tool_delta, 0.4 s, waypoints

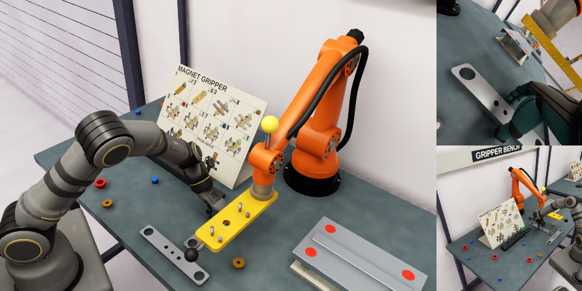R 11 766 667, 0 100 0, 72 0 -70, 58, tips 13 4 105, 17 74 105, 3 74 105. Base. Camera 782, 1 60 80, 100 -1 0

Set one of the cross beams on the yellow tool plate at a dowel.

R499499505500500500499t500500500i500500500m500499500 B501500500
